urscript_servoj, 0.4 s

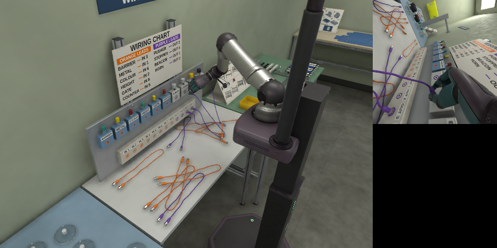R joints 24 70 -26 70 -92 -90 2, 607 -190 241, 59 25 -77, 0 95 31, 2, tips 15 35 124, 16 57 126, 7 45 63, -10 43 56, -22 41 51. Torso joints 931. Base. Camera -253 1022 1055, 49 -66 -58, -80 -59 0
servoj([0.4222, 1.2262, -0.4459, 1.2282, -1.6088, -1.5725, 0.0296])
rq_move(251)
set_thumb([0.015, 0.035, 0.124])
set_index([0.016, 0.057, 0.126])
set_middle([0.007, 0.045, 0.063])
set_ring([-0.010, 0.043, 0.056])
set_little([-0.022, 0.041, 0.051])
set_torso([0.931])
set_base([0.000, 0.000, 0.0000])

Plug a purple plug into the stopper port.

servoj([0.4165, 1.2481, -0.4511, 1.1674, -1.6343, -1.5904, 0.0805])
rq_move(255)
set_thumb([0.021, 0.066, 0.110])
set_index([0.022, 0.028, 0.111])
set_little([-0.021, 0.041, 0.052])
set_base([0.000, 0.000, 0.0001])
